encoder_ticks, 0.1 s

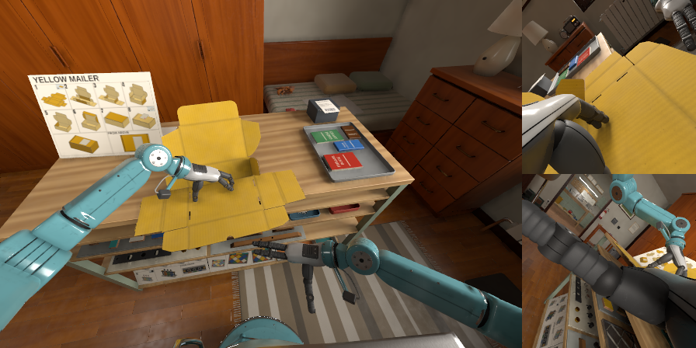R joints 12 49 -49 115 75 -27 -49, 321 -85 748, 11 36 -92, 29 88 38, 96, tips 122 1 32, 27 145 95, 4 153 102. L joints 54 33 -49 87 75 -65 -38, 530 128 834, 2 -3 -100, -31 95 -4, 96, tips 16 15 122, 21 -106 124, 4 -109 125. Torso joints 280. Base. Head -4 48. Camera 155 -5 1333, 67 -5 -74, -7 -100 0
2184,2602,1495,3359,2901,1736,1496,96,122,1,32,27,145,95,4,153,102,2657,2426,1487,3034,2904,1303,1613,96,16,15,122,21,-106,124,4,-109,125,280,0,0,2048,2003,2596

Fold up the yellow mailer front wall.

2218,2571,1490,3328,2909,1716,1492,96,122,1,31,27,145,94,4,153,101,2653,2418,1480,3018,2898,1307,1612,93,19,4,125,21,-106,124,2,-105,127,279,0,0,2048,2003,2595
